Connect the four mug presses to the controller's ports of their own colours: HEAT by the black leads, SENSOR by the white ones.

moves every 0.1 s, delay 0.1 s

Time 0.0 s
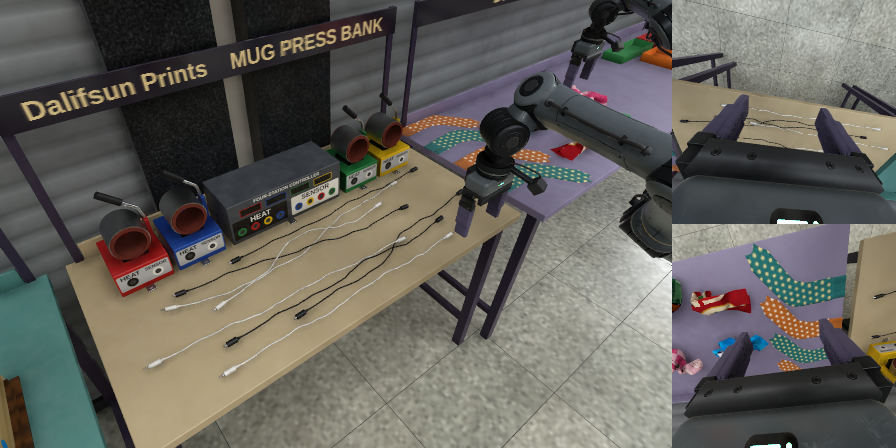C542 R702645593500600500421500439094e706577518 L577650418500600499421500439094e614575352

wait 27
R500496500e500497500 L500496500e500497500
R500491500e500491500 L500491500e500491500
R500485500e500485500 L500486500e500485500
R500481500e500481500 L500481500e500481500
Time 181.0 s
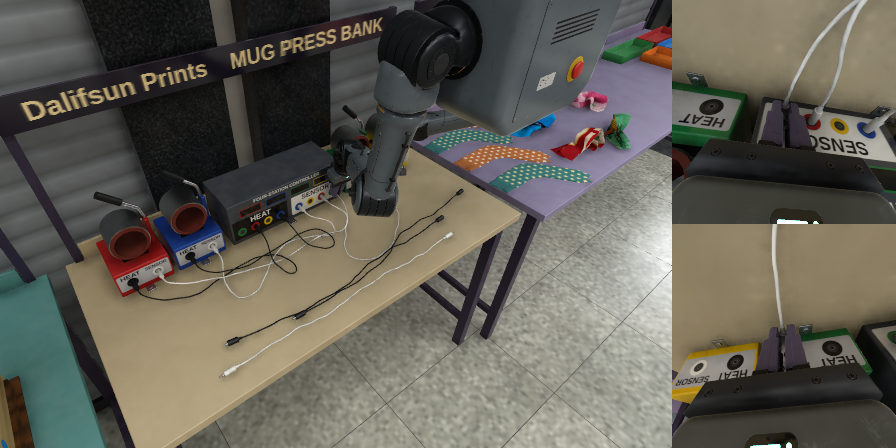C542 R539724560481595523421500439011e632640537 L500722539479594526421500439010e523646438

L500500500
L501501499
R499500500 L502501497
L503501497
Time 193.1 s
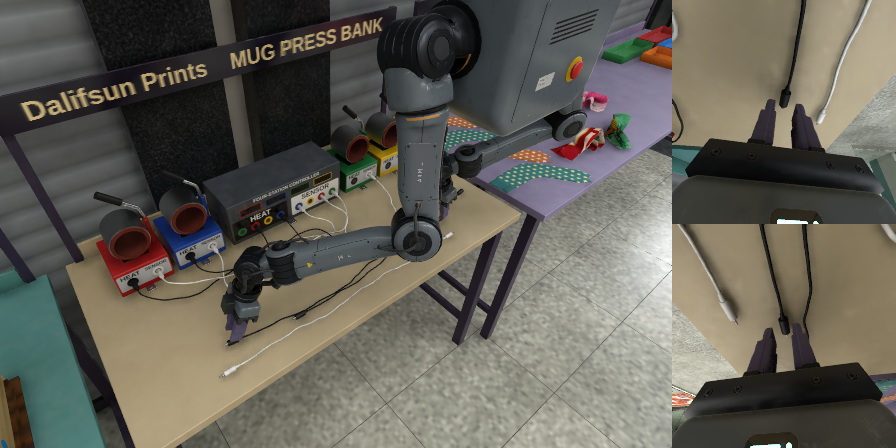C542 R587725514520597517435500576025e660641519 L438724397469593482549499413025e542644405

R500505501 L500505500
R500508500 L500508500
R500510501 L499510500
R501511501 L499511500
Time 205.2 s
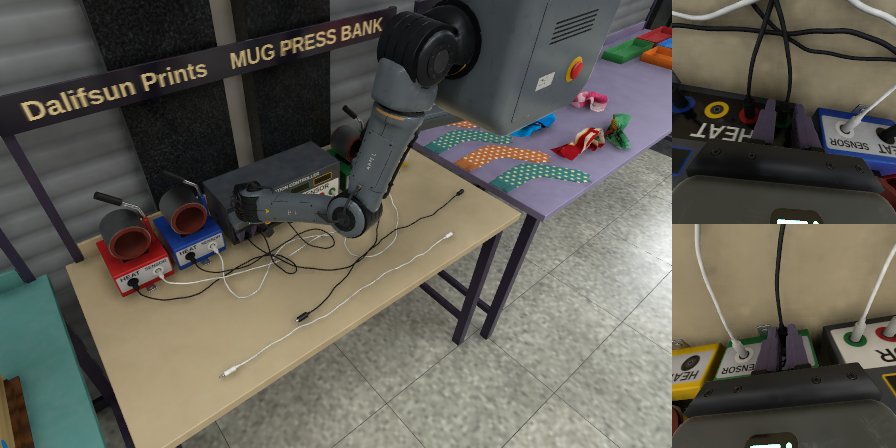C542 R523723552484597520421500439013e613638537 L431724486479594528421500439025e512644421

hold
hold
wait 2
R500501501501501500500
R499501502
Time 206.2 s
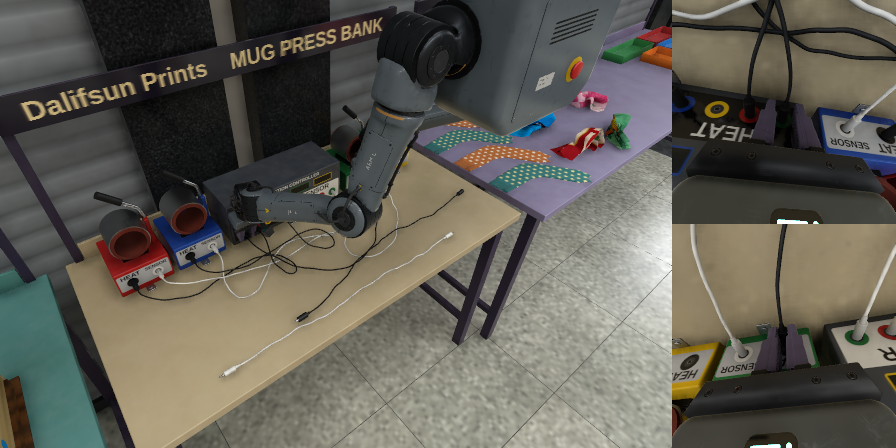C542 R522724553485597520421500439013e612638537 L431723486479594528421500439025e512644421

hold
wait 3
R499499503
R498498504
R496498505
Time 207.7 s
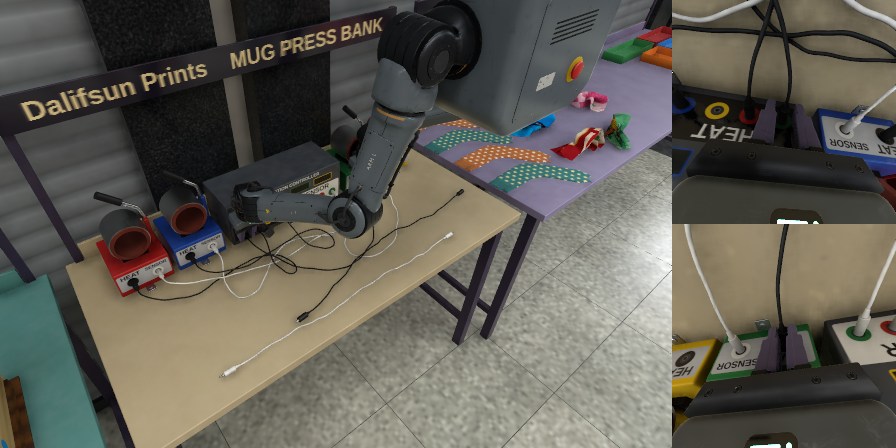C542 R521723555485597520421500439013e610637538 L431724485479594527421500439025e512644421

R493496511501500502500
hold
hold
hold
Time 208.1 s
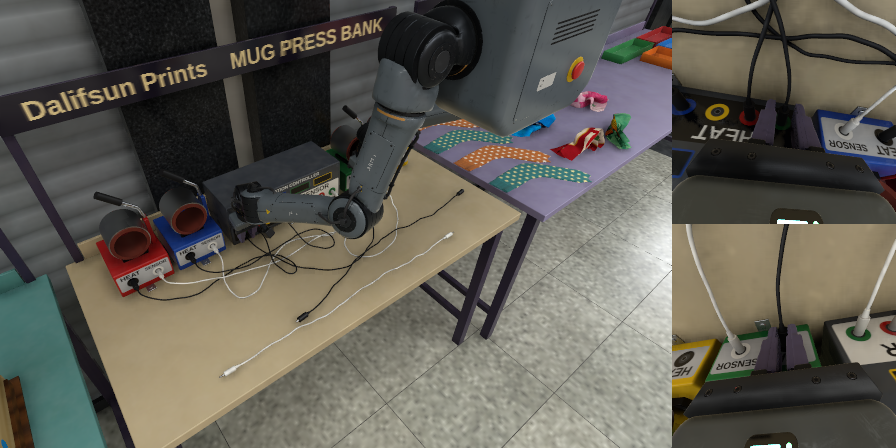C542 R521723555485597518421500438013e609637538 L432724485479594527421500439025e512644421

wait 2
R495497509
R497498506
R498500503
R500501501
R501501499
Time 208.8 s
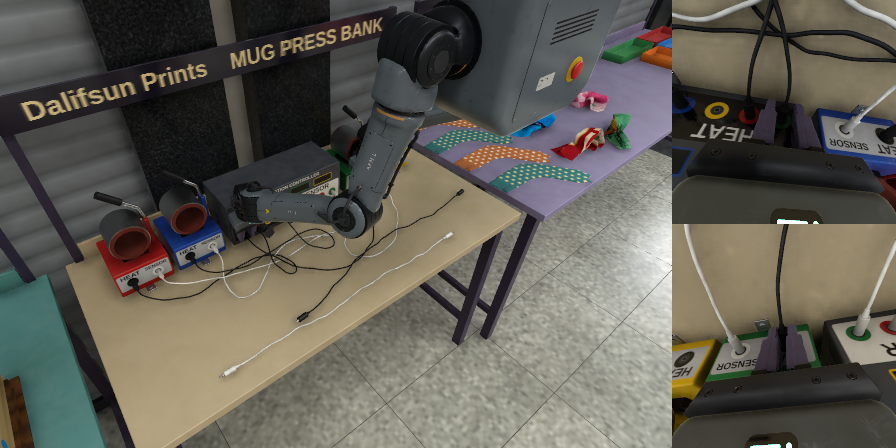C542 R521724555485597519421500439013e610637538 L431723486479594528421500439025e512644421

R502501498
hold
hold
hold
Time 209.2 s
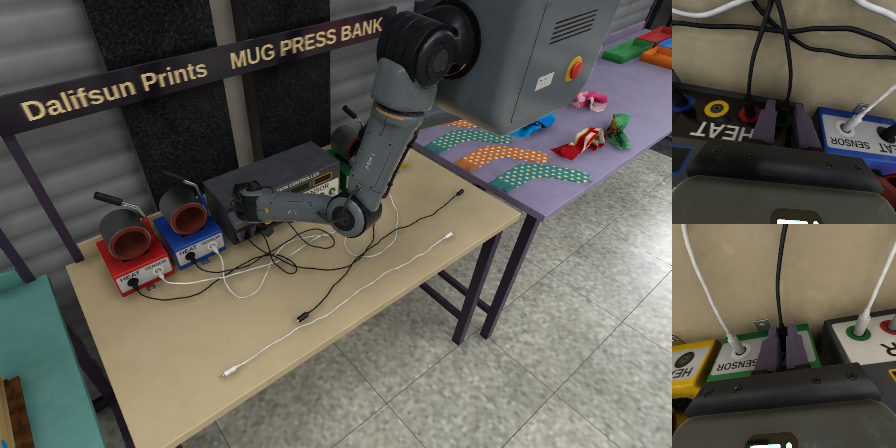C542 R521724555484597520421499439013e612638538 L431723486479594528421500439025e512644421

hold
hold
R501501499500500499515
R501500500500500499512
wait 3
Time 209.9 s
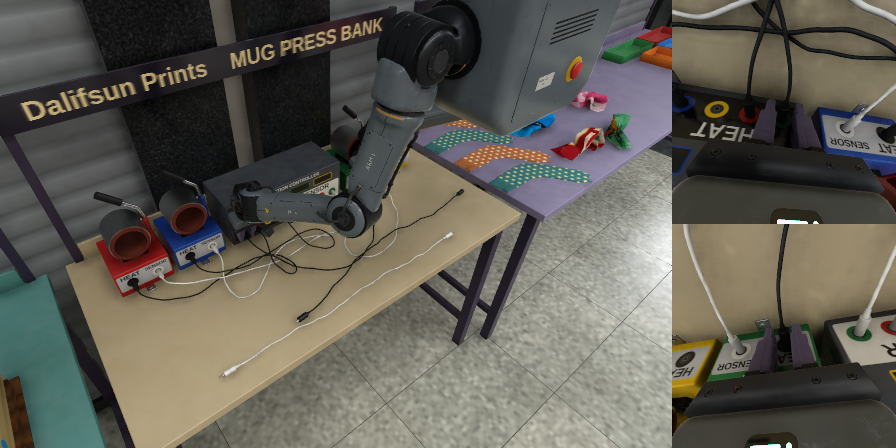C542 R521724555484597521421500439028e611637538 L431723486479594528421500439025e512644421

hold
hold
hold
R501496499 L501495499
R504490497500501500500 L503488496500499500500
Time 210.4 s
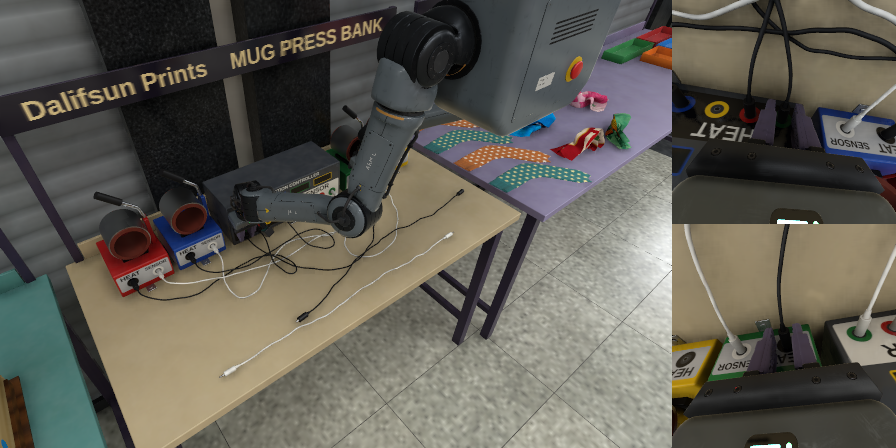C542 R521723555484597520421500439025e611637538 L431723486479594528421500439025e512644421

R510484495500502500500 L507481491500497500500
R516480493500504500500 L511477485500494500500
R524480493500507500500 L514477479500490500500
R531482494500510500500 L516480475500486500500
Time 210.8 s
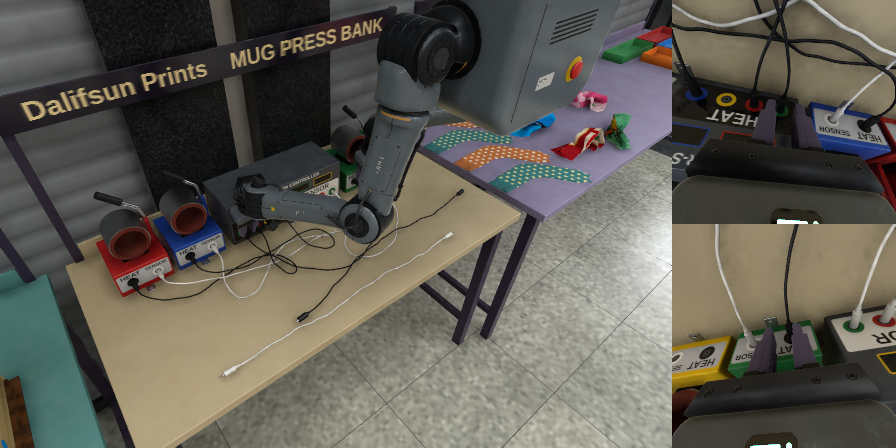C542 R526716552485597521418500443025e618640536 L434714481476594526426500433025e518646418

R535486496500513500500 L517486475500484500500
R536490498500514500500 L516491476499483500500
R535493501500515500500 L516495477499483500500
R535495502500515499500 L516497477500483500500
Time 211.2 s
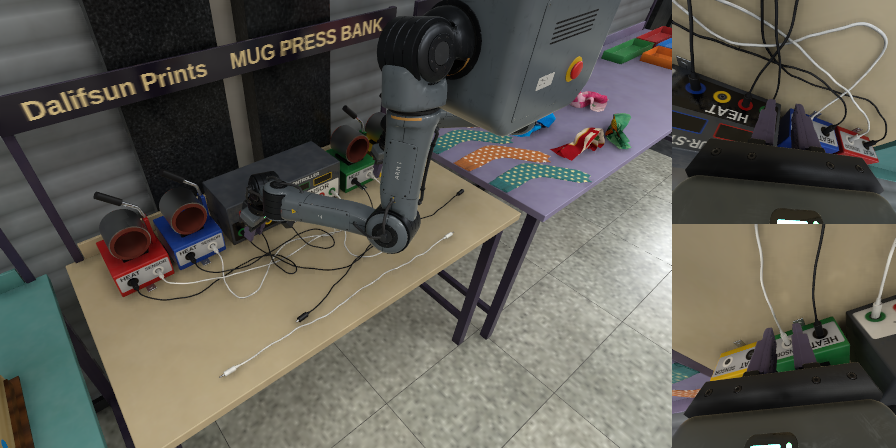C542 R542710551489597523408499460025e632643531 L442708470471594519444499417025e531646412

R536498502500515499500 L516499477500483500500
R537500502501515500500 L516500478500484500500
R536500502501515500500 L516500479500484500500
R535500502500515500500 L516500479500483500500
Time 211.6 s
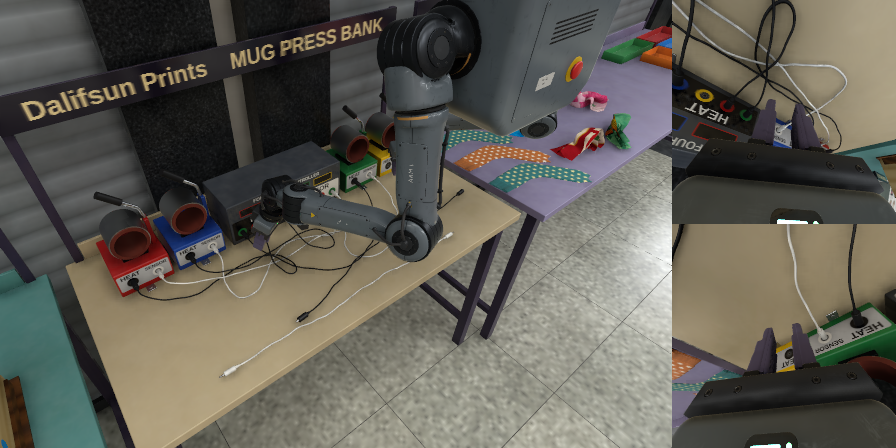C542 R558709551495596526402500482025e646643526 L449708459467594511467500406025e541644404

R533500501500515500500 L515500477500483500500
R532500501500515500500 L515501476500483500500
R531499501500515500500 L516501477499483500500
R531500500500515499500 L516501478499484500500
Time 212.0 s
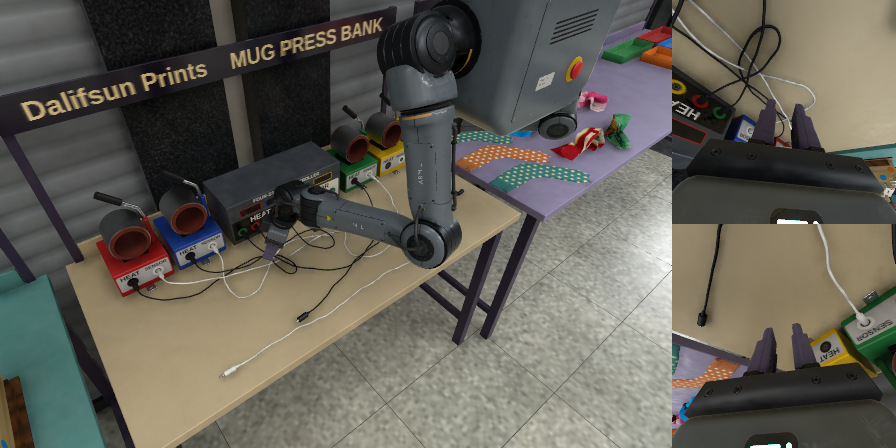C542 R573709552501597526400499506025e657642522 L456708449465594502493500400025e548641397

R529502500500515499500 L516502477500484500500
R528502502500515500500 L517502477500483501500
R529502501501515500500 L518503478499483500500
R528503499501515500500 L517503478499484500500
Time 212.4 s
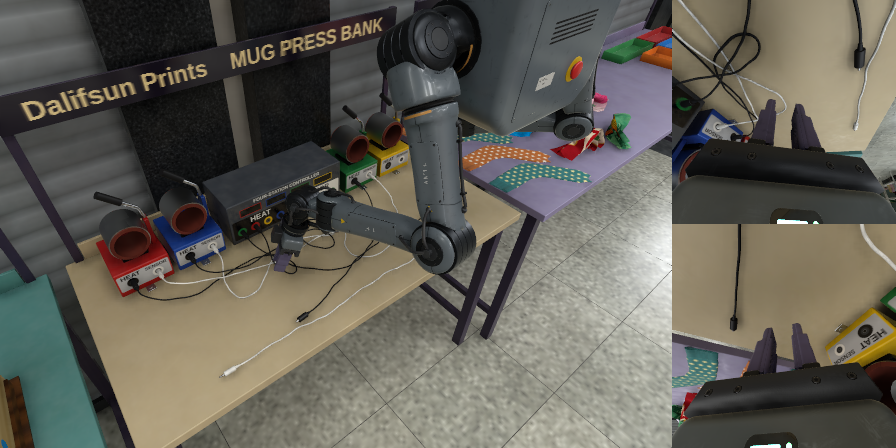C542 R586709552507597525404500529025e666640517 L464708439466594493519499402025e551637389

R527503500500515500500 L516502478500484500500
R527504499500515500500 L517503477500483500500
R528506499500515500500 L517505476500483500500
R528508500500515500500 L516507477500483500500
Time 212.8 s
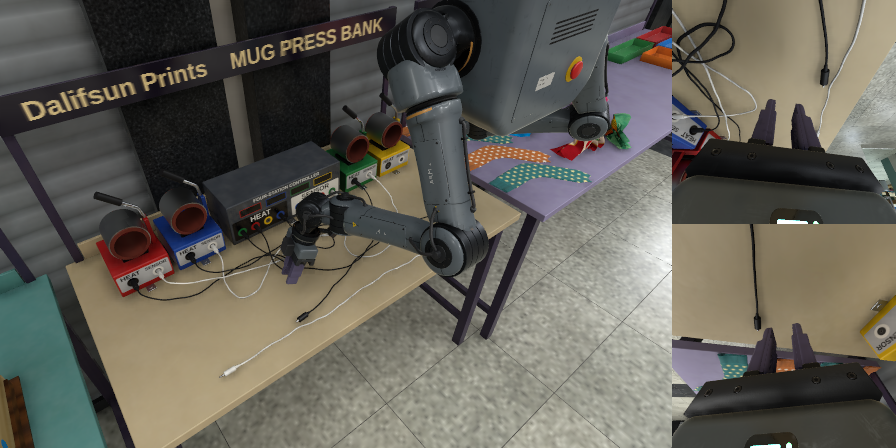C542 R598711552513597523414500550025e673637512 L471710429469594484543500410025e555633384

R528513499500514499500 L517512477499483500500
R527519498500514499500e509495495 L517516477499484500500e510497501
R521522498500511500500 L513521481500487500500
R514522500500507500500 L509524487500491500500
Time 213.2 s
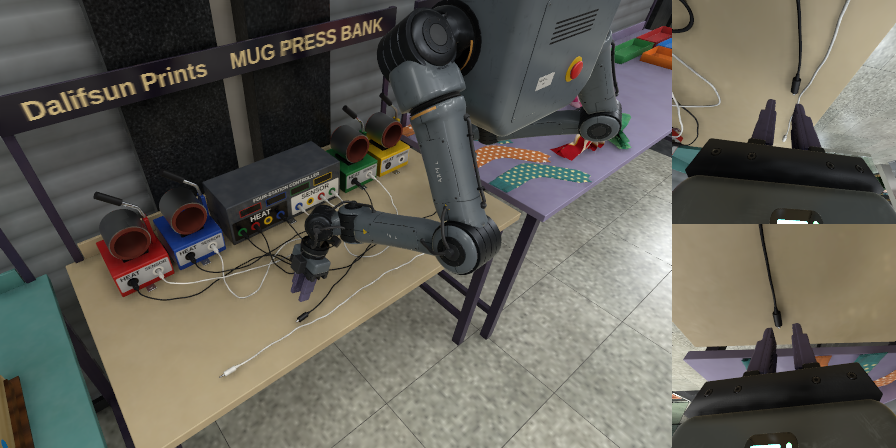C542 R610718551518596519427500568025e678634507 L479716418473594477564499423025e560631384

R506518500 L505519494500495500500
R501512500500501500500 L501513497
R500506500 L500507499
hold
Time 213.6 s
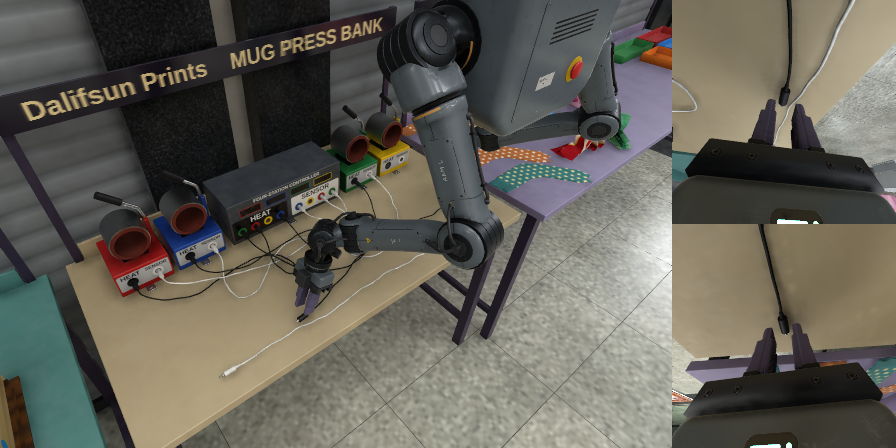C542 R613725551519596518430500571025e678634508 L481723416475594475569499428025e563633389

hold
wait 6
R500502500 L500503500
R500504500 L500506500
R500507500 L499509501
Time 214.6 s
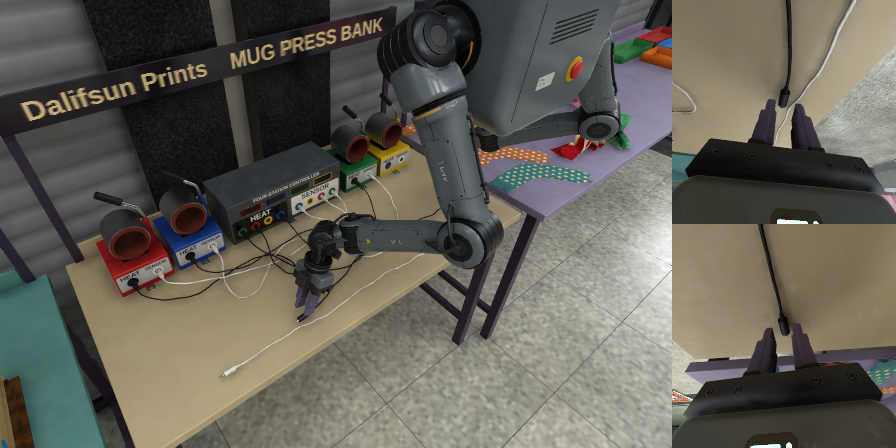C542 R612725551519597518430500571025e677635508 L481724416475594475569499428025e563633390

R500510501 L499511501
R500511501 L500512500500499500500
R500510500 L500511500
R501507500 L500509500
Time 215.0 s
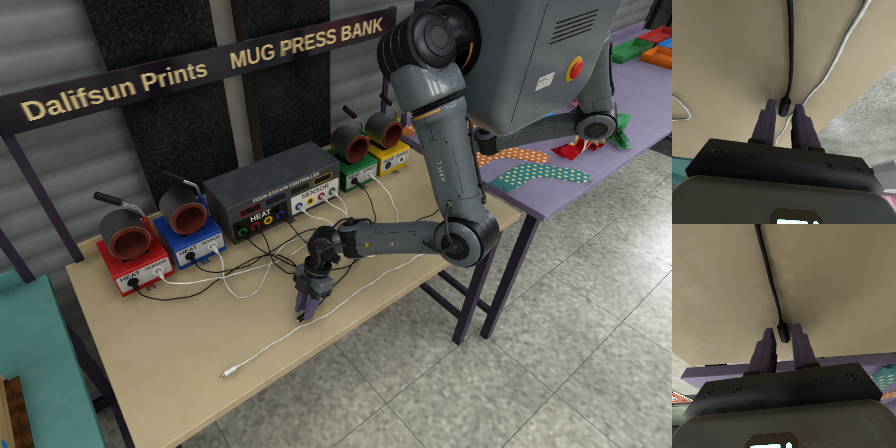C542 R613730551519596518430500571025e676635510 L480729416475594475570499428025e563635392

R500504501 L500505500
R500502500 L500502500
hold
hold
R500500500500500500475 L500500500500500500475
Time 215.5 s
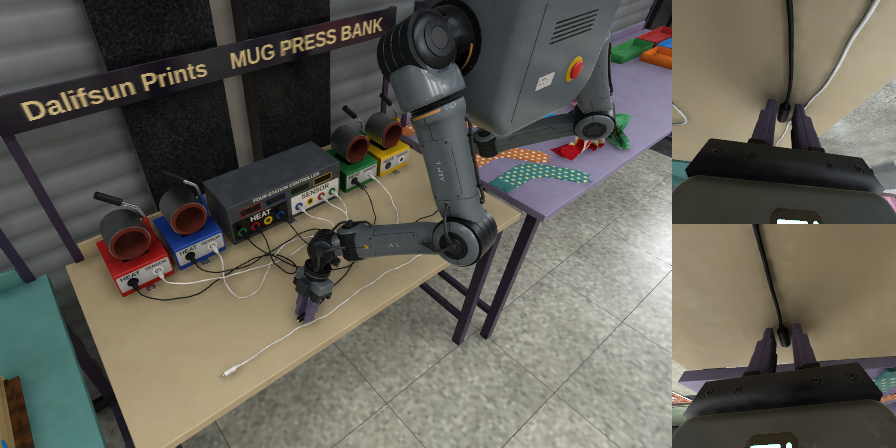C542 R613731551519597518430500571025e676635510 L480731416475594475570499428025e562636393

hold
hold
hold
hold
hold
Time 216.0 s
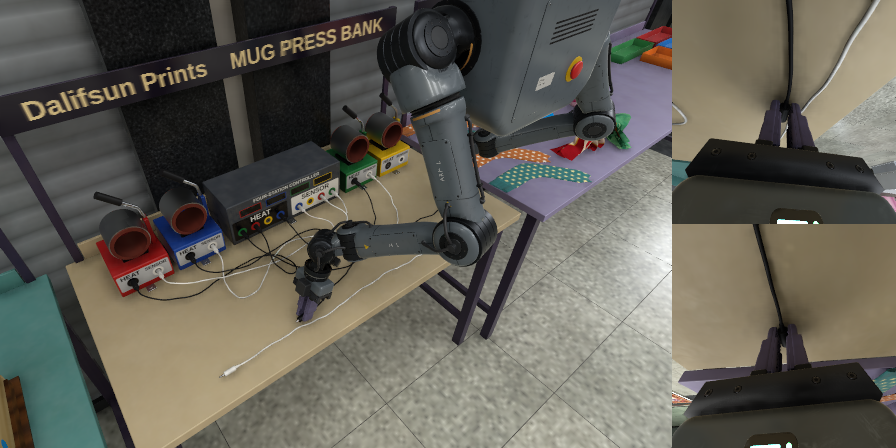C542 R613731551519597518430500571013e676635510 L480731416475594475570499428014e562636393

hold
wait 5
R499496500 L501496502
R498492500 L502490503
R496486499500499500500 L502484506500502500500e498495488
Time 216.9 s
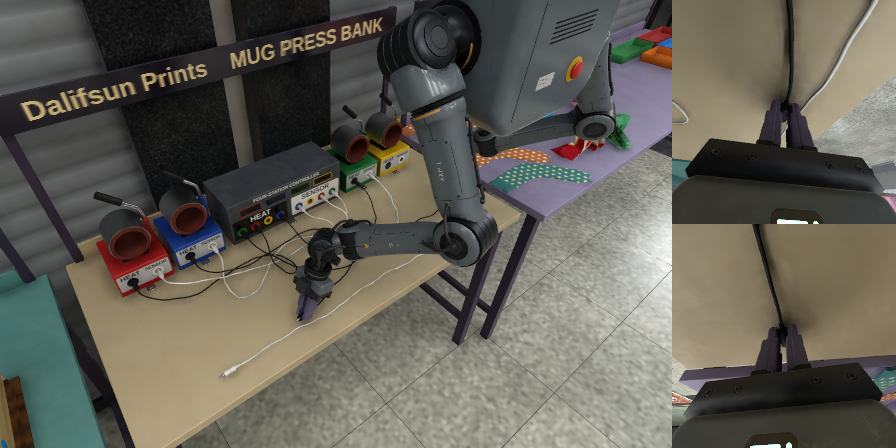C542 R612730551519597518430500571013e676635510 L481730416475594475570499428013e562635393

R493481499500498500500 L501479510500504500500
R488478499500495500500 L499476517500508500500
R483477501500491500500 L498476523500511500500
R480480503500489500500 L496480525500513500500
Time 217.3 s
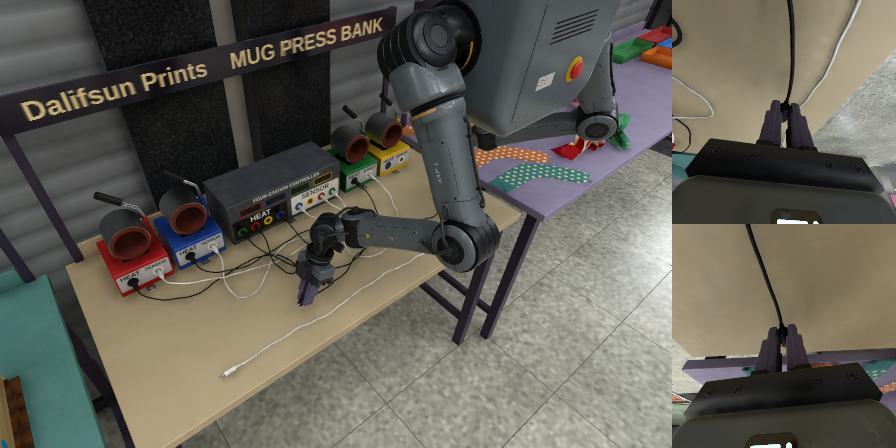C542 R608721551517597519426500567013e677635509 L481720422473594478563499422013e560633387

R479485503500487500500 L495485526500515500500
R479489503500486500500 L494488527500516500500
R481492504500486500500 L493490526500516500500
R482495503500486500500 L493492525500515499500
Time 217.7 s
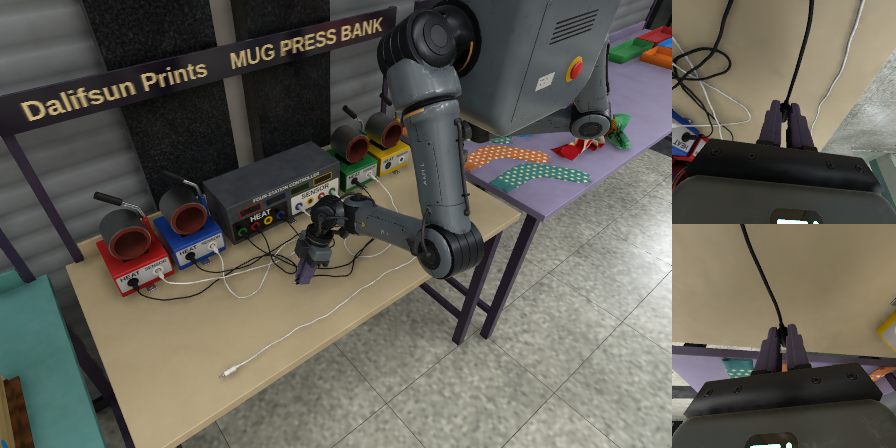C542 R599715552513596523414500550013e674636513 L478714434468593484543499410013e552633382

R483496504500487500500 L493493524500515499500
R483497504500487500500 L492494526501516500500
R482498504500486500500 L492495525501516500500
R482499504500486500500 L493496525500515500500
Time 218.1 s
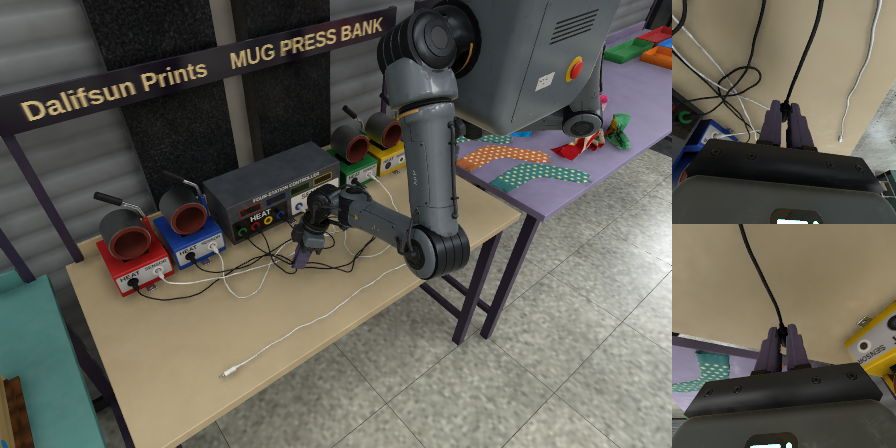C542 R591713554508596525405500531013e671637517 L475711445466594492520499402013e546634382

R482499505500486501500e490502510 L493498525500515500500
R483500505499486501500 L492499524500516500500
R485501506499486500500 L493500523501516499500
R485502505500487500500 L493501522501516499500
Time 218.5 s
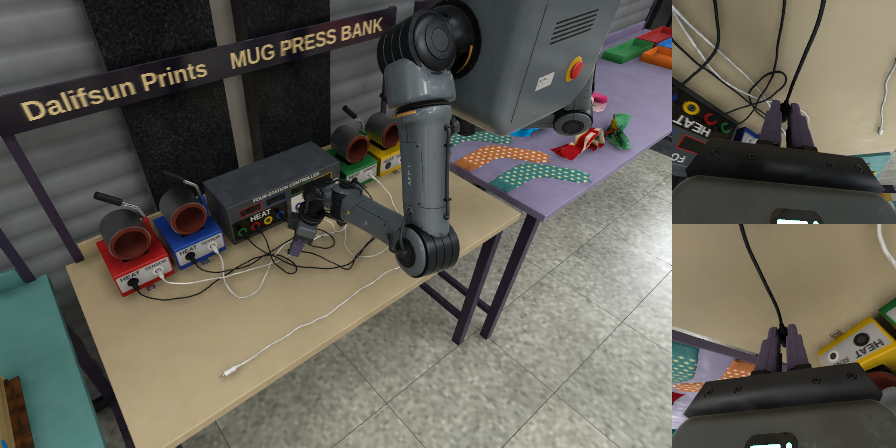C542 R584713556502597526400500510013e667638521 L471710456465594500496499400013e543636386

R485501506501487500500 L493503522500516500500
R486502506500486500500 L493504522500515500500
R486503505499486500500 L493504521501515500500
R486504506500486500500e491499515 L493504520501516500500
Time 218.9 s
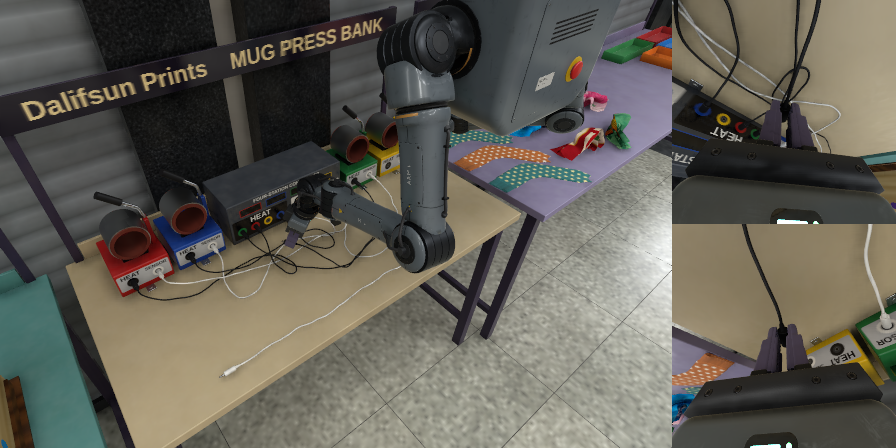C542 R577714559497597526401500488013e663639525 L468711466467594509472499404013e543639392

R487505507500486500500 L492505519500516500500e492506512
R487505509500487500500 L491507520500515500500
R487506507500487501500 L491509518500515500500
R487506507500486500500 L493509518500516499500
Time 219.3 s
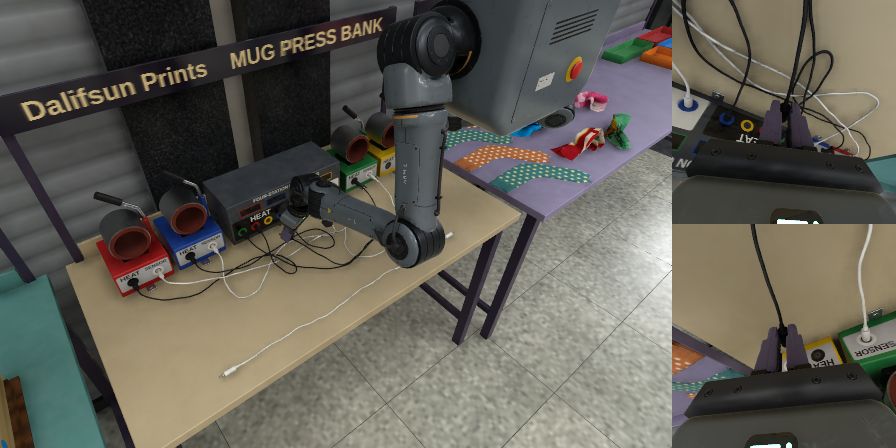C542 R571717562491596525405500468013e659638532 L464714475470594517450499413013e540642397

R488506509500486500500 L493508518500516499500
R485506510499486500500 L490509519501516500500
R485507510499487500500 L488510519501515500500
R483508512500489500500 L488511521500514500500
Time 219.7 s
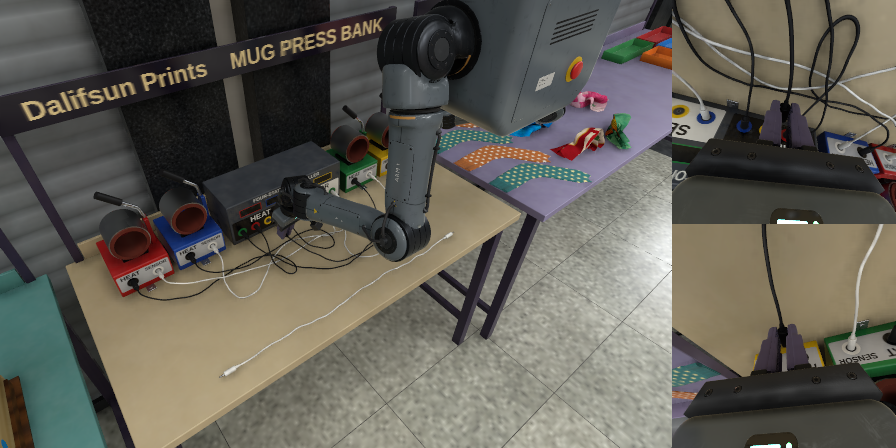C542 R565719567487597522415500448013e654637537 L461719483475594524430500428013e534645404

R484509516500491500500 L487511524500512500500
R485507517500495501500 L485508523
R486504515 L486505519500502500500
R491502511 L490503513
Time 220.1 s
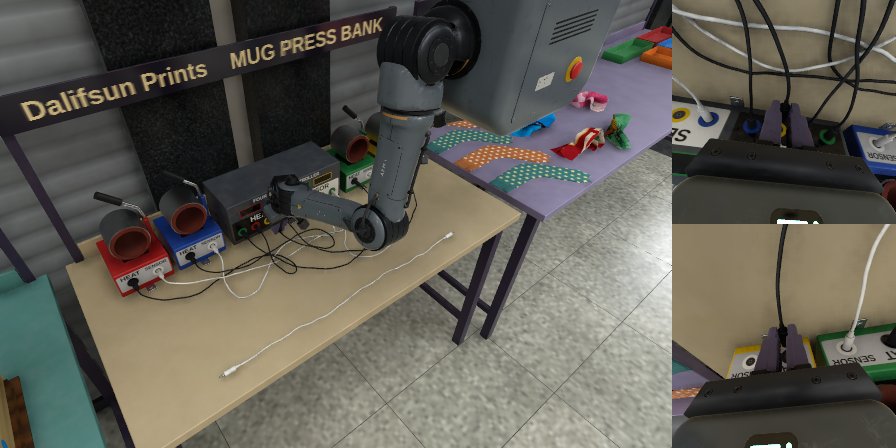C542 R559723572484597520421500439013e646637542 L455722492479594527421500438013e525646413

R495501508 L493501509
R498500504
L499500501
hold
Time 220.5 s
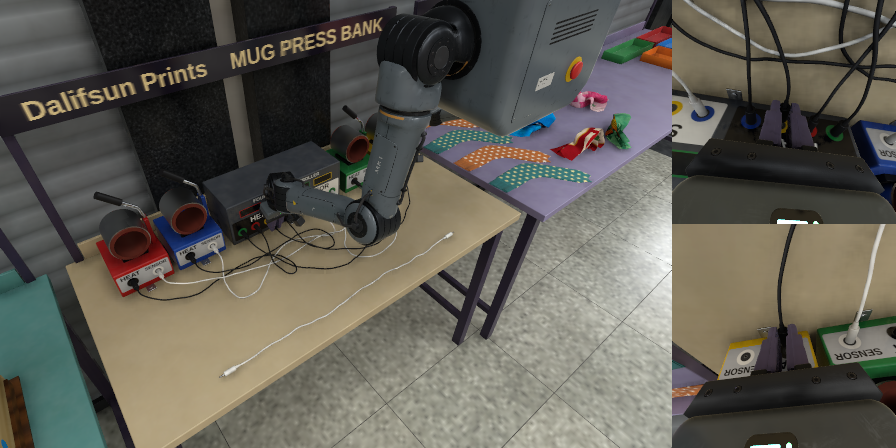C542 R556723576483596521421499439013e643637543 L452723497479594527421500439013e521646417

hold
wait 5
L500500501
L499499502
L499499503
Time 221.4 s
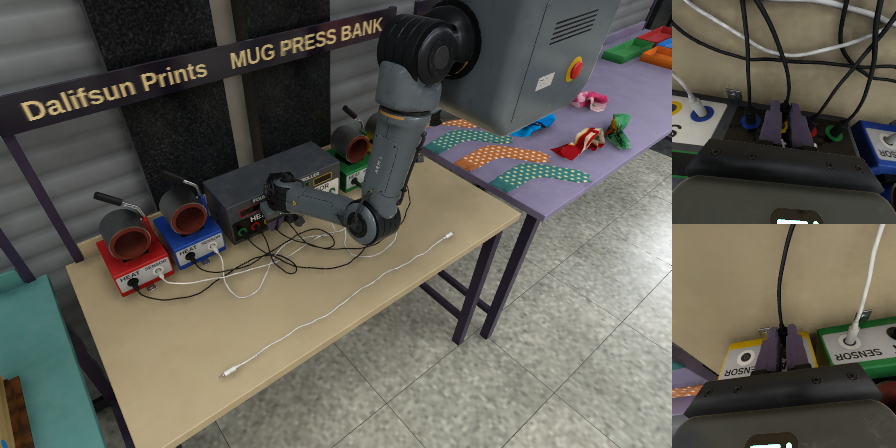C542 R556723576483596521421499439013e643637543 L452723497479594527421500439013e521646417

L498500503
L498500502
L498500502
L498500502
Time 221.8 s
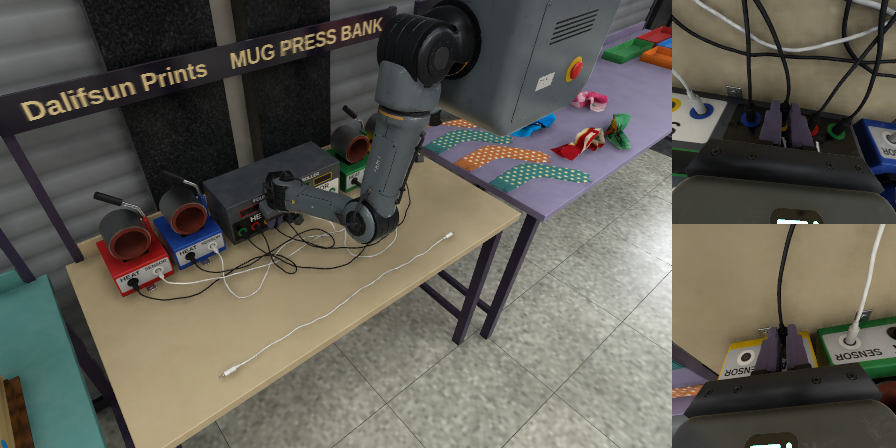C542 R556723576483596521421499439013e643637543 L451723498479594527421500439013e520646418

L498500503
L498500502
hold
hold
hold
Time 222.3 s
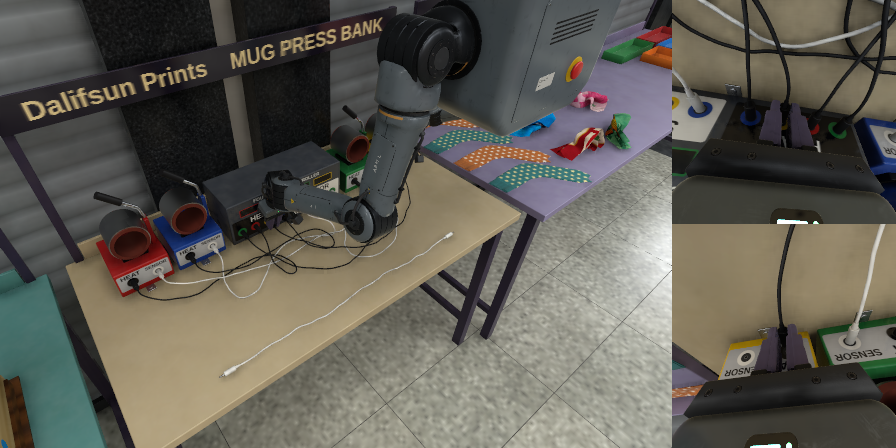C542 R556723576484596521421499439013e643637543 L450723498479594527421500439013e519646419

hold
L498499502
L497498503
L496498504
R499500501 L496497505
L495497505
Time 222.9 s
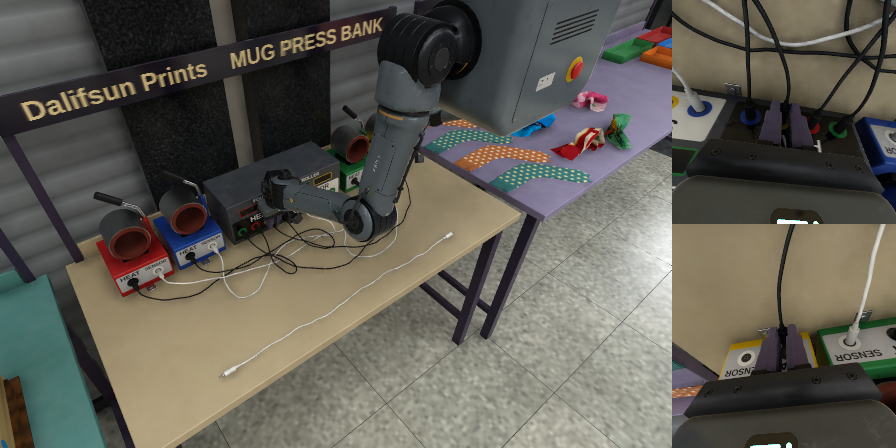C542 R556723576484596521421499439013e643637543 L450723499480594526421500439013e519646420

L494497506
L494497507
L493497508
L493496509
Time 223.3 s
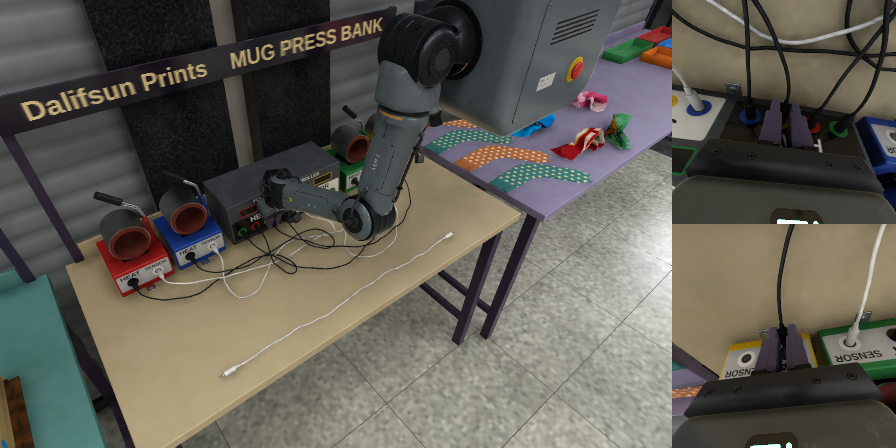C542 R556724576484597520421499439013e643637543 L450723499480595526421500439013e518646421

L493496509
L493495509
L493494509
hold
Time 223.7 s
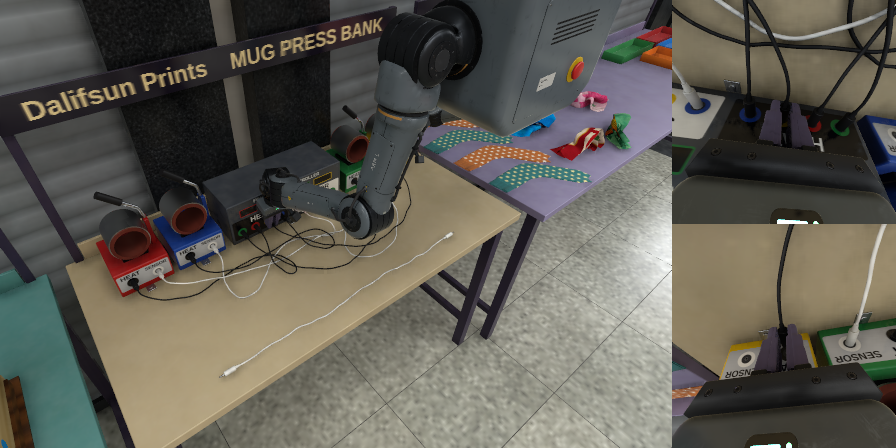C542 R556724575484597520421499439013e643637543 L449723500480595525421500439013e517646422

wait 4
L495496507
L497497504
L499499502
L501500500
